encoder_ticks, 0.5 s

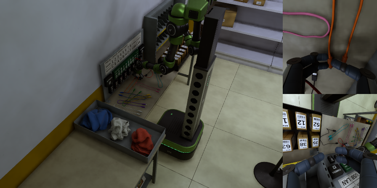R joints 38 -16 142 -1 -108 -137, 301 -322 314, 10 46 -88, -24 87 43, 24, tips 0 -21 129, 12 20 131, -12 20 131. L joints -23 3 70 -15 -35 -141, 492 41 10, -2 -17 -98, 100 5 -3, 4, tips 0 11 127, 12 -11 130, -12 -9 131. Torso joints 760. Base. Camera -429 1687 1490, 35 -66 -67, -88 -48 1
2483,1864,3667,2034,818,486,24,0,-21,129,12,20,131,-12,20,131,1790,2084,2841,1878,1645,442,4,0,11,127,12,-11,130,-12,-9,131,760,0,0,2048

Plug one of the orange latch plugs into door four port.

2483,1863,3667,2035,819,486,24,0,-21,129,12,20,131,-12,20,131,1792,2047,2936,1900,1595,420,0,0,5,125,12,-6,127,-12,-2,127,760,0,0,2048
